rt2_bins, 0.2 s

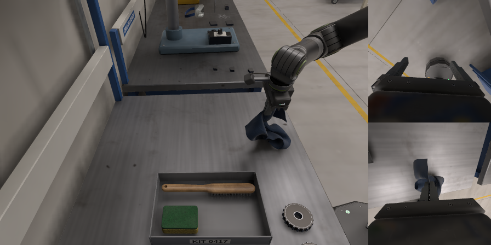R 393 -533 1046, -17 -22 -96, -65 -71 28, 2. L 641 233 995, 0 0 -100, 0 -100 0, 110. Camera 1010 -242 1547, -50 -57 -65, -72 69 -5

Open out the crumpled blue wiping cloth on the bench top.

0 136 138 156 139 116 125 254 128 128 128 128 128 128 0
